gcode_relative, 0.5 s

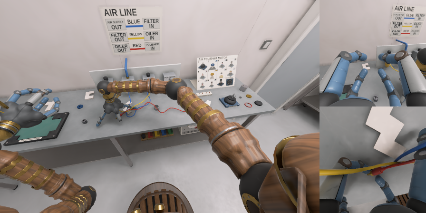R 670 221 11, 0 0 -100, -91 -42 0, 26, tips 0 -22 163, 146 0 157, 0 23 163, -146 0 158. L 618 492 311, 99 -16 -5, -7 -70 71, 54, tips 0 37 179, 37 0 179, 0 -37 179, -37 0 179. Base. Camera 116 -10 671, 68 -12 -73, -17 -99 0

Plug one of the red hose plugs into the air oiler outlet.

T1 G91 G1 X0.2 Y0.1 Z-3.5 A0.0 B0.0 C0.0 S9.8
T1 M100 (thumb) 0.0 7.5 0.0
T1 M100 (middle) -0.1 -7.8 0.3
T2 G91 G1 X0.3 Y0.3 Z-0.4 A0.0 B0.0 C0.0 S54.4
